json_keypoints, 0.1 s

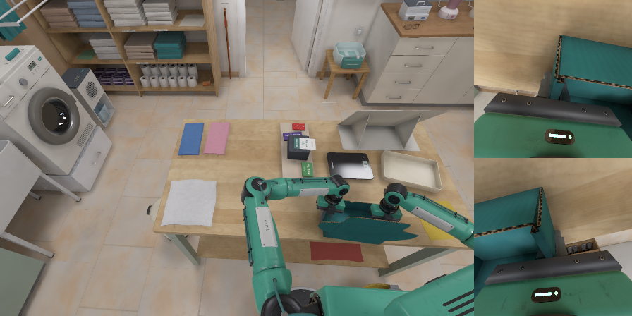R 462 -231 902, -32 4 -95, -13 -99 1, 10. L 492 -1 901, -33 9 -94, -13 -99 -4, 12. Base. Camera 53 326 1988, 58 8 -81, 7 -100 -5
{"right": {"points": [500.8, -235.2, 1015.9, 464.3, -216.2, 902.2, 460.6, -245.6, 902.4]}, "left": {"points": [531.6, -11.6, 1014.0, 489.6, -17.4, 900.6, 493.7, 14.6, 902.0]}, "base": [0.0, 0.0, 0.000]}

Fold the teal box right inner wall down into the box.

{"right": {"points": [502.8, -236.3, 1012.6, 465.0, -217.7, 899.5, 461.3, -244.0, 899.5]}, "left": {"points": [534.1, -12.8, 999.5, 486.8, -11.3, 888.6, 490.1, 10.7, 889.8]}, "base": [0.0, -0.1, 0.000]}
